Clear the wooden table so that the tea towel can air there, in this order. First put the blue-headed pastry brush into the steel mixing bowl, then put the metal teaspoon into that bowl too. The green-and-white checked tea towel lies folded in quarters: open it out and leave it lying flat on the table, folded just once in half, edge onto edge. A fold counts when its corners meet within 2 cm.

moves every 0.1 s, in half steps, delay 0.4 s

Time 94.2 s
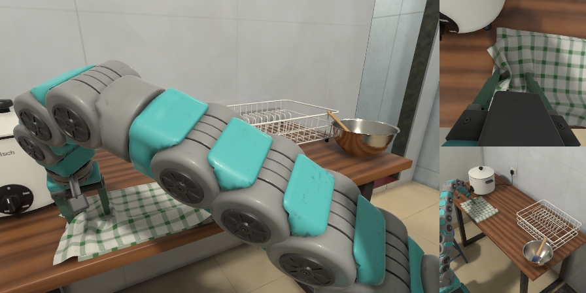C520 R429581363484590541590497543058e496525312

R482488482
R496498493501500501500
hold
hold
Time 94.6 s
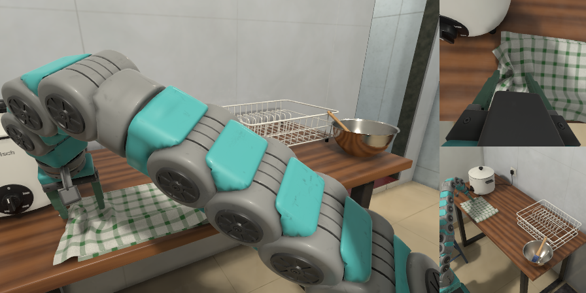C520 R425575360483589542591498542058e494526312

R508508509503502497500
R514518520506504492500
R514518520504504490500
R511516514504504493500
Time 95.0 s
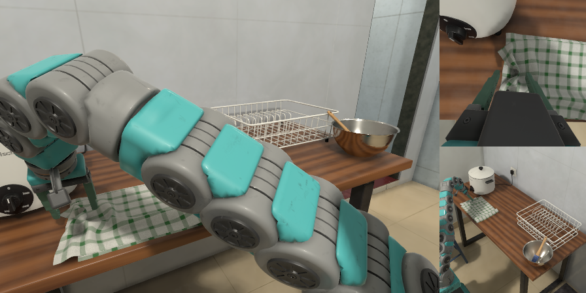C520 R425576360483589543591497542058e494526311

R507514507
R504512501
R503512500
R501510499
